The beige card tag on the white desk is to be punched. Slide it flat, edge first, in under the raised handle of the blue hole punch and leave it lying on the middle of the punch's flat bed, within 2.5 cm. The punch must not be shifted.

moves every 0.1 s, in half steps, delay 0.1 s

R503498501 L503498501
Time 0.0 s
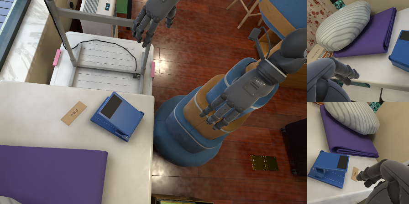C565 R524611357500600500427500431096t517487622i529606624m506607625r482607621e562535445 L569611299500600500573500568096t517513622i529394623m506393625r482393621e664566296

Rt507504501i500503499m500501500
Rt537526501i501512494m500509498r500504499
Rt558556488i503527483m500525493r499513495
Rt550581468i504532476m500533487r497527485
Rt511588454i503524481m500530484r497530480
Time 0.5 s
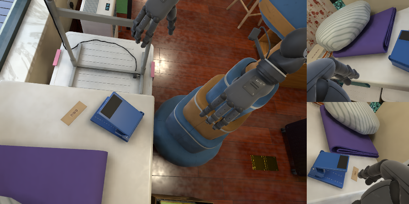C565 R524611358500600500427500431084t567524619i531622615m506625621r481616618e562535445 L570611300500600500573500568096t517513622i529394623m506393625r482393621e664566296

Rt483564463m500521484
Rm500512489r499510491
Ri500501499r499505495
Rt494504498i500501499
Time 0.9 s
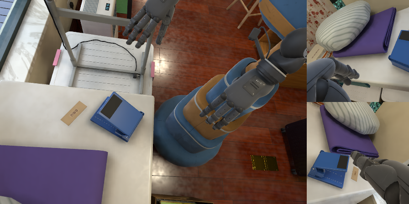C565 R524611357500600500427500431030t564599576i533640600m506651604r478642600e562535445 L570611300500600500573500568096t517513622i529394623m506393625r482393621e664566296

Rt497502499e517510497
Re542524493
Ri500501499e558534488
Re564536482
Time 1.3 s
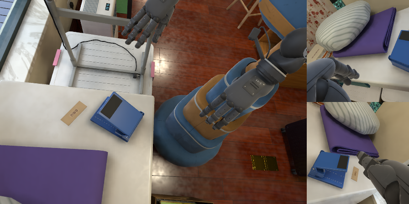C565 R524611357500600500427500431027t559603574i533641599m506653602r478645597e566537444 L569611300500600500573500568096t517513622i529394623m506393625r482393621e664566296

Re566536478
Ri500501499e565534472
Re564534467 L502498499
Re565534460
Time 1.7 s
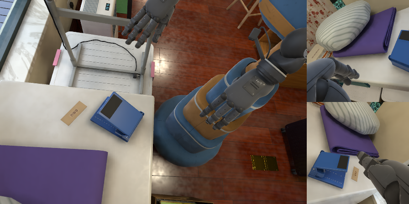C565 R524611358500600500427500431028t559603574i533642598m506653602r478645597e583547437 L570611299500600500573500568096t517513622i529394623m506393625r482393621e664566296

Ri500501499e563532454
Re560530449
Re557528444
Re554528439
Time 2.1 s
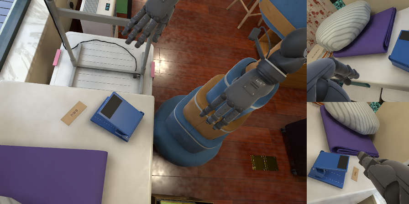C565 R524611358500600500427500431028t559603574i533643597m506653602r478645597e597553427 L570611299500600500573500568096t517513622i529394623m506393625r482393621e664566296

Re551526433
Re547522431
Re531514448
hold
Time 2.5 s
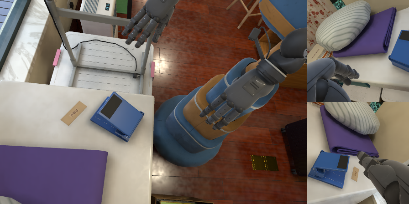C565 R524611357500600500427500431028t559603574i533643597m506653602r478645597e605557416 L570611299500600500573500568096t517513622i529394623m506393625r482393621e664566296

hold
hold
hold
hold
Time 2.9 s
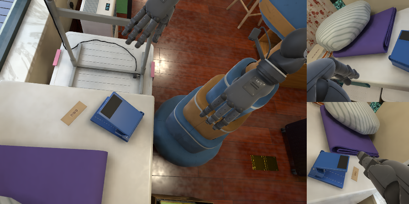C565 R524611357500600500427500431028t559603574i533643597m506653602r478645597e606558413 L570611299500600500573500568096t517513622i529394623m506393625r482393621e664566296

R499498498
R490500495501500502500
R475502490e480512479
R459502483502500503500e469518470
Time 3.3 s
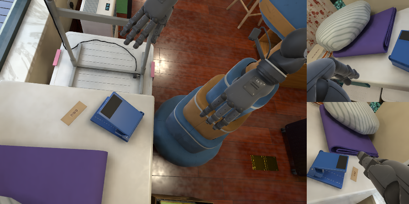C565 R522611357500600500427500431028t559603574i533643597m506653602r478645597e605559413 L570611299500600500573500568096t517513622i529394623m506393625r482393621e664566296

R444502478e457522461
R434500473500500504500e447524455
R426496468500500504500e440522448
R420492465500500504500e433520441
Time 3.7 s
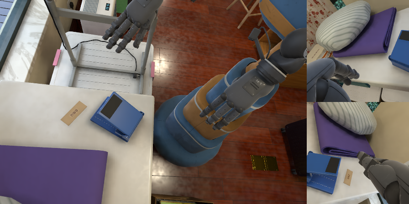C565 R509612351497600501427499431028t559603574i533643597m506653602r478645597e596563404 L570611299500600500573500568096t517513622i529394623m506393625r482393621e664566296

R416486460500498504500e428514436
R419480456500498504500e428508436
R422474457e429500438
R429472457498498504500e434496442
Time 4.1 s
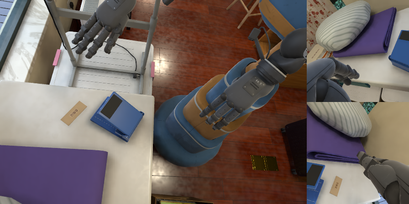C565 R488609342495600502428498431028t559603574i533643597m506653602r478645597e577566388 L569611299500600500573500568096t517513622i529394623m506393625r482393621e664566296

R438470461497498502500e441492447
R448470466498498501500e448490454
R460472470498498501500e459488464
R473478479498498501500e473490475
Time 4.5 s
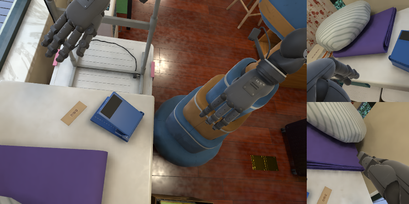C565 R475603334495600500429496429028t559603574i533643597m506653602r478645597e565564378 L569611299500600500573500568096t517513622i529394623m506393625r482393621e664566296

R486486490e484494486
R498492497498500501500
hold
hold
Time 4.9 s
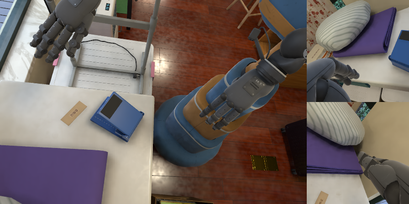C565 R473602332494600499430495429028t559603574i533643597m506653602r478645597e563563376 L569611299500600500573500568096t517513622i529394623m506393625r482393621e664566296

hold
R502498499
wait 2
R503504501e497508507 L503504501e500508500
R503512501e495518515 L503514501e500518500
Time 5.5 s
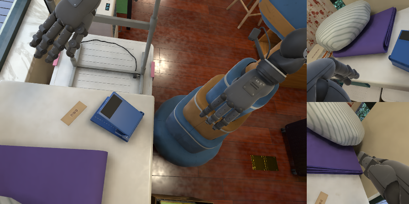C565 R473602332494600499430495429028t559603574i533643597m506653602r478645597e563563376 L569611299500600500573500568096t517513622i529394623m506393625r482393621e664566296

R504522500e494526518 L503524501e500526500
R503528501e495534515 L503530501e499534498
R503538501e495540515 L503538501e499540498
R503546501e495542515 L503546498e500542500
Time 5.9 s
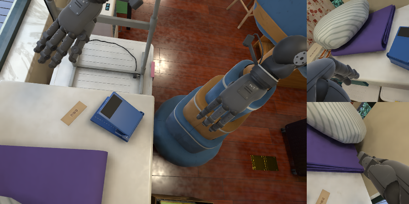C565 R473608332494600499430495429028t559603574i533643597m506653602r478645597e562569379 L569618299500600500573500568096t517513622i529394623m506393625r482393621e664572296

R503548501e497540514 L502550499e500542500
R504546500e497540511 L503546501e500540500
R504540500e496540509 L503540501e500540500
R503536501e495540508 L503538501e500540500
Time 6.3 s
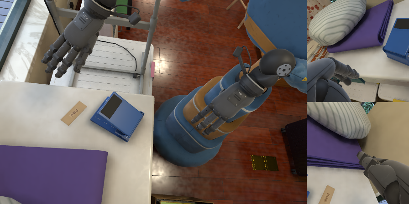C565 R473619332494600499430495429028t559603574i533643597m506653602r478645597e561578382 L569629299500600500573500568096t517513622i529394623m506393625r482393621e664581296

R502534499e494540506 L503536501e499540498
R502536499e494540506 L503536501e499540498
R503536501e497540507 L503536498e499540498
R503538501e497540507 L503540498e500540500
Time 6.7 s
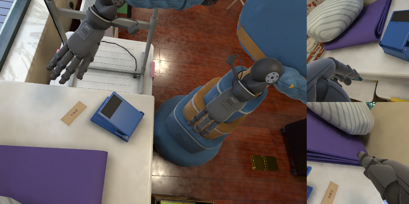C565 R473628332494600499430495429028t559603574i533643597m506653602r478645597e560586384 L569637299500600500573500568096t517513622i529394623m506393625r482393621e664590296

R503536501e497540507 L503538501e500540500
R503536501e496540505 L503536501e499540498
R503538501e497540507 L503538501e499540498
R503538501e497540507 L503540501e500540500
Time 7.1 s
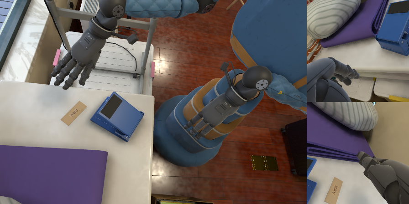C565 R473637332494600499430495429028t559603574i533643597m506653602r478645597e560595385 L570646299500600500573500568096t517513622i529394623m506393625r482393621e664598296

R504536500e496540505 L503538501e500540500
R503536498e496540505 L502538499e499540498
R502536499e494540506 L502536499e499540498
R501536502e495540508 L503538501e499542498
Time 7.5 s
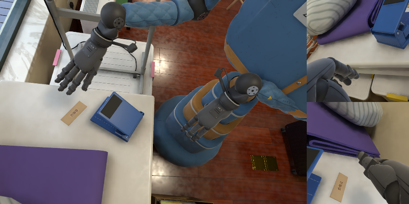C565 R473646332494600499430495429028t559603574i533643597m506653602r478645597e559604387 L570655299500600500573500568096t517513622i529394623m506393625r482393621e664607296

R503538501e495540508 L503538501e500542500
R504538500e496540505 L503538501e500542500
R502538499e496540505 L503538501e499542498
R502538499e494540506 L503540501e499542498
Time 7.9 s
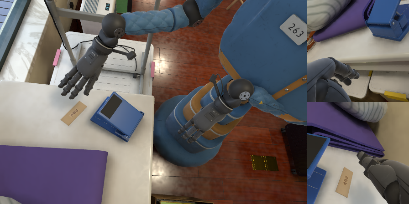C565 R473655332494600499430495429028t559603574i533643597m506653602r478645597e558613388 L570664300500600500573500568096t517513622i529394623m506393625r482393621e664616296

R503538501e494540509 L502538499e499542498
R503536501e494540509 L502536499e499542498
R503536501e494540509 L502538499e499542498
R502534499e494540509 L503538501e499542498
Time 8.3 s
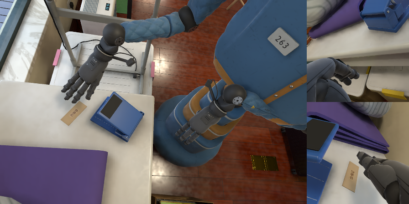C565 R473664332494600499430495429028t559603574i533643597m506653602r478645597e557622390 L570673299500600500573500568096t517513622i529394623m506393625r482393621e664626295

R502530499e492538510 L503530501e499542498
R503520501e490532511 L502522499e499536498
R503510501e493518511 L502512499e499522498
Re494504509
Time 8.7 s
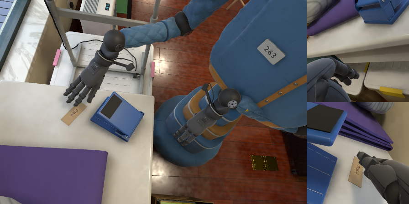C565 R473670332494600499430495429028t559603574i533643597m506653602r478645597e556630392 L570680299500600500573500568096t517513622i529394623m506393625r482393621e664634295

hold
hold
hold
hold
R490520492501492502500
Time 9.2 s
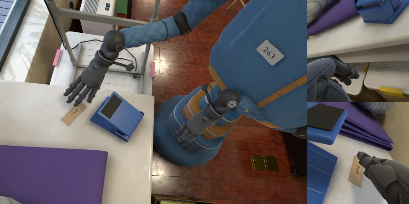C565 R473670332494600499430495429028t559603574i533643597m506653602r478645597e555630394 L570680299500600500573500568096t517513622i529394623m506393625r482393621e664635295

R480542482501486502500
R477552486500484500500
R480552491498486501500
R489542497498490501500
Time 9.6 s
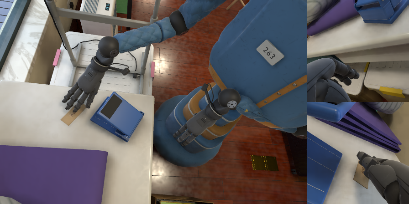C565 R470678329494600499436495423028t559603574i533643597m506653602r478645597e550629392 L569680299500600500573500568096t517513622i529394623m506393625r482393621e664635295

R497528499501494502500
R501514502501496502500
Ri500497503
Ri500497503m500497504
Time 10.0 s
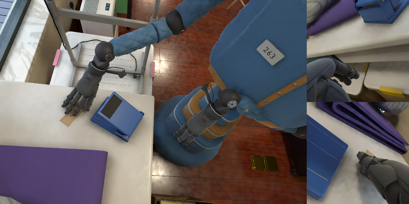C565 R467684329492600497440493420030t559603574i533644596m506656598r478645597e548628391 L570680299500600500573500568096t517513622i529394623m506393625r482393621e664635295

Ri500498502m500496504
R506504501i500499500m500496505
R501500502507502496500m500496505
R494496501510506494500i500499501m500495506
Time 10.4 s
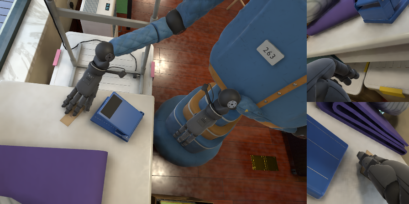C565 R467684329492600496440492420030t558603574i533643595m506655598r478645597e548628391 L570680299500600500573500568096t517513622i529394623m506393625r482393621e664635295

R485494502513512494500i500498502
R478492502516516492500
R472490501520520490500i500498502m500494507
R467488499521524489500i500500501m500494507
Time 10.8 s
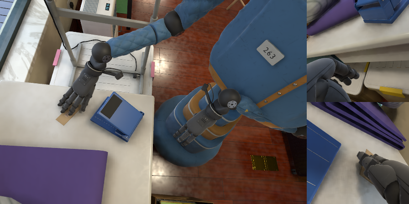C565 R464682329494600503435498424029t558603574i533642596m506655599r478645597e545627388 L570680299500600500573500568096t517513622i529394623m506393625r482393621e664635295

R462488500521526489500m500493507
R462488500521526489500m500493507
R468490498520524487500
R474492500519522488500m500494507
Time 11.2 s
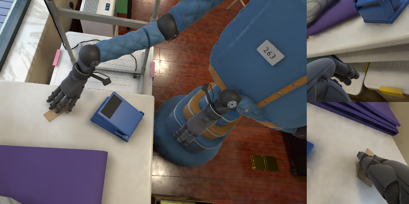C565 R455679328501599516423511437028t558603574i533642597m506653601r478645597e537623378 L570680299500600500573500568096t517513622i529394623m506393625r482393621e664635295

R482496502514516489500m500495506
R489498502509512492500i500500499m500494507
R496492505507508493500m500495506
R500478504m500495505
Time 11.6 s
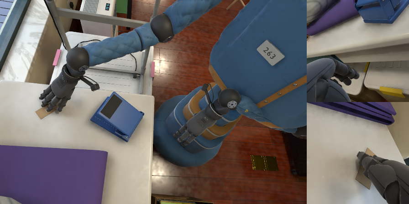C565 R450677328507597523417518447027t558603574i533642597m506652602r478645597e532619371 L570680299500600500573500568096t517513622i529394623m506393625r482393621e664635295

R502454503m500496504
R503432501m500496503
R504430500m500504496
R504442500m500505494
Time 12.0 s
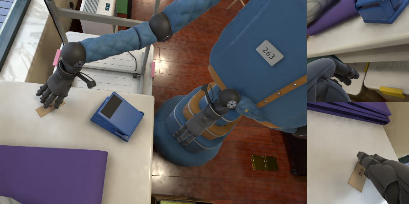C565 R450668328509596524417521449025t558603574i533642596m506647608r478645597e530618371 L569680299500600500573500568096t517513622i529394623m506393625r482393621e664635295

R503466501m500505494
hold
hold
Rm500501500
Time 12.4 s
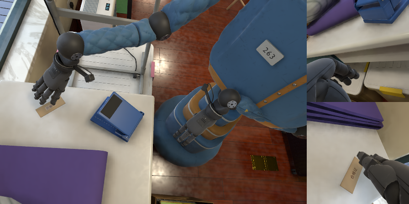C565 R450661328510596525417522449028t558603574i533642596m506652601r478645597e529617371 L570680299500600500573500568096t517513622i529394623m506393625r482393621e664635295

hold
R504494500
hold
R504496500
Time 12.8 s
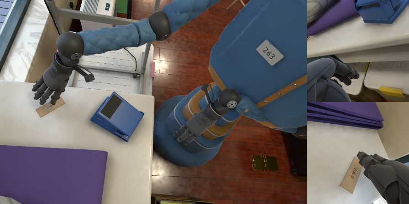C565 R450660328510596525417522449028t558603574i533642596m506653601r478645597e529617371 L570680299500600500573500568096t517513622i529394623m506393625r482393621e664635295

R504496500
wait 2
Rt503498501i500499502m500499501
Rt518482511i499491511m500477517r501491508
Rt521453529i498482517m500430522r505455523
Rt500425543i497473521m500401490r508412506
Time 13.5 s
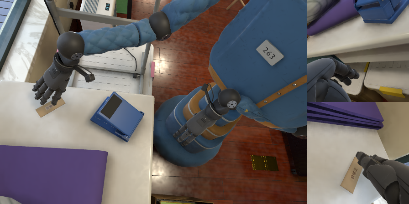C565 R451660328510596525417522449028t564599576i533640599m506648607r478643599e529617371 L570680299500600500573500568096t517513622i529394623m506393625r482393621e664635295

Rt458411540i497472518m500420460r507411467
Rt444427521m500462457r504444451
Rm500491478
Rt480480496m500498493
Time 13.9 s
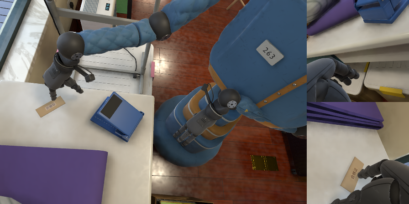C565 R451660328510596525417522449054t542506625i529608623m506546585r487542582e529617371 L570680299500600500573500568096t517513622i529394623m506393625r482393621e664635295

Rt489493498m500499495r500500494
Rt493497499i500501500m500500496
hold
R500498500498506501500r500500499
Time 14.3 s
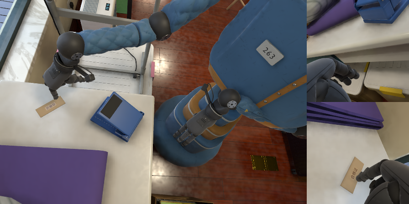C565 R451660328510596525417522449070t518487622i529605624m506544576r487540568e529617371 L570680299500600500573500568096t517513622i529394623m506393625r482393621e664635295

R497500499498514501500
R497502499496522500500
R496502498494530501500
R493504497494536501500
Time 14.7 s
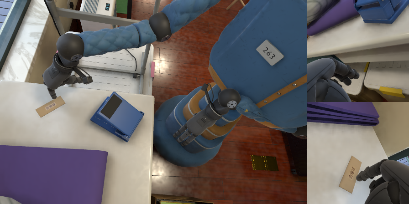C565 R450661328512597522412521457071t517487622i529605624m506544575r487540567e530617370 L570680299500600500573500568096t517513622i529394623m506393625r482393621e664635295

R491504496492542503500
R491506496491546505500
R491506496490550506500
R491506496488554507500
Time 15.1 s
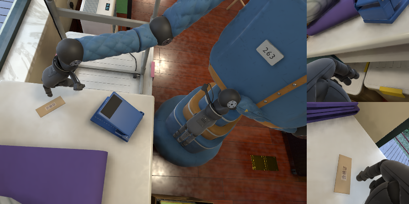C565 R448663327516598512403517485071t517487622i529605624m506544575r487540567e531617366 L570680299500600500573500568096t517513622i529394623m506393625r482393621e664635295

R490506495489556509500
R490506495488556512500
R489504493487556513500
R490502495486556516500
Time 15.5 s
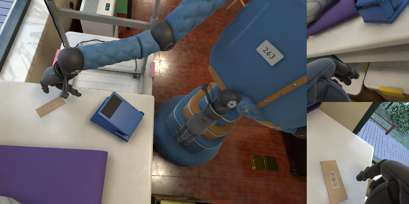C565 R445665325511599497404512524071t517487622i529605624m506544575r487540567e532617360 L570680299500600500573500568096t517513622i529394623m506393625r482393621e664635295

R493502493487552517500
R493502493487548517500
R494498494487546517500
R496496493489542516500
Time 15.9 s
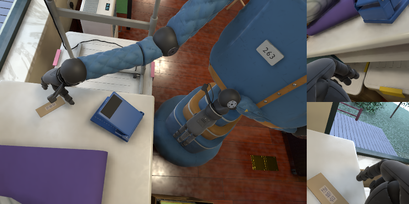C565 R441667323494598484422505563071t517487622i529605624m506544575r487540567e534615353 L570680299500600500573500568096t517513622i529394623m506393625r482393621e664635295

R497496492489536516500
R500496493489532516500
R500496493492526514500
R500494496493520511500
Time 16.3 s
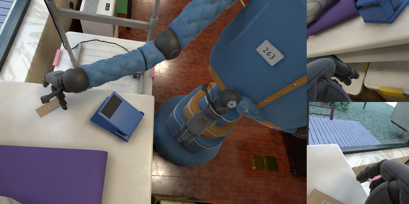C565 R440666322479596479439504579071t517487622i529605624m506544575r487540567e535615350 L570680299500600500573500568096t517513622i529394623m506393625r482393621e664635295

R500494496494516509500
R503496498497510507500
R503494498498506504500
R503496501
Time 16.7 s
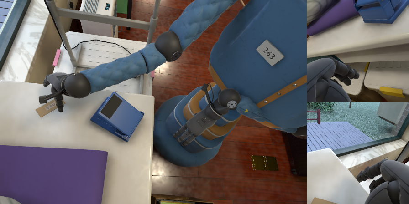C565 R439666321470593479449503586071t517487622i529605624m506544575r487540567e536614348 L570680299500600500573500568096t517513622i529394623m506393625r482393621e664635295

R501496502500500500500
hold
hold
R503504501t500504501i499491501
R504512500t500510501i499486501
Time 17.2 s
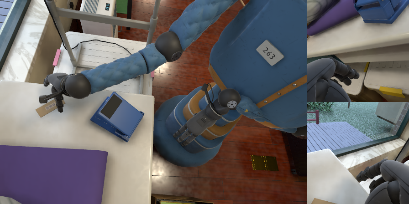C565 R439666321469593478450503586071t517487622i529605624m506544575r487540567e536614348 L570680299500600500573500568096t517513622i529394623m506393625r482393621e664635295

R506518501t500510502i499486499
R504522502t500511500i499488492
R504526502t500511495i499487486
R506526501t500511490i500496493
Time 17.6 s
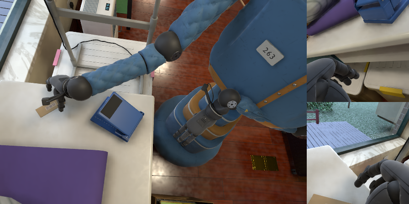C565 R439671321469593479450503586047t517501624i527585620m506544575r487540567e535613348 L570680299500600500573500568096t517513622i529394623m506393625r482393621e664635295

R506522501t500511486i500497493
R503516501t500510497i499495499m500500499r500500499
R503512501t500498501i500498498m500500499r500500499
R503510501t500500499i500499500m500499500
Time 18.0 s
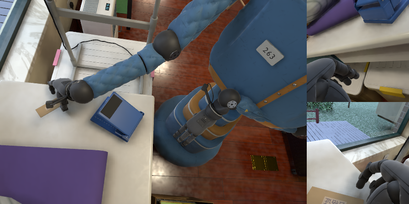C565 R440676321469593479450503586031t517513612i527579612m506544575r487540567e534613348 L570680299500600500573500568096t517513622i529394623m506393625r482393621e664635295

R503510501t501509496i500493498m500500498r500500498
R504514502t501518494i499485495m500500497r500500497
R502514503m500500497r500500497
R505514504t499494497i501507499m500500502r500500502
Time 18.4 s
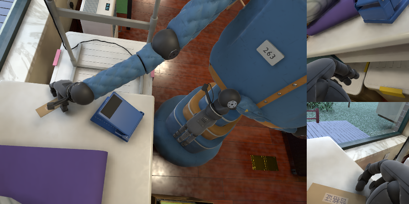C565 R440679321469593478450504586020t519520610i526570610m506544573r487540564e533611348 L570680299500600500573500568096t517513622i529394623m506393625r482393621e664635295

Rt498485500i501514503
Rt497482501
R507508503t498486501i501510503
Rt498490500i501508502
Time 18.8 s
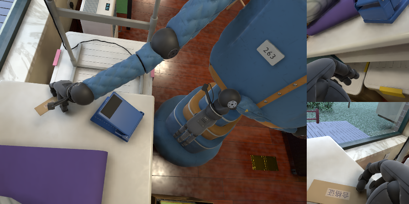C565 R439679321468592478450503586027t518516608i527575609m506544574r487540566e532611348 L570680299500600500573500568096t517513622i529394623m506393625r482393621e664635295

Ri501507502
Rt498494499
Rt498496499i500503502
R509508499
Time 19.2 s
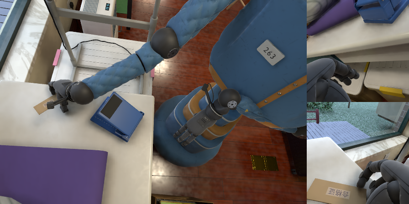C565 R439679321468592478450503586035t518510609i527580610m506544575r487540566e532611348 L570680299500600500573500568096t517513622i529394623m506393625r482393621e664635295

R509498499t498498499
R507490503t498500499i500502502
R501484509500496500500t500503499i500500501
R496484512500494500500t501504500i500498500
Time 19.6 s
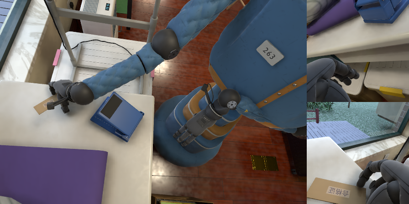C565 R439678321469593478449503586038t516509609i527583612m506544575r487540566e534613349 L569680299500600500573500568096t517513622i529394623m506393625r482393621e664635295

R492492517500494500500t502504500i500497499
R491504515500494500500i500497499
R496510509
R499510503
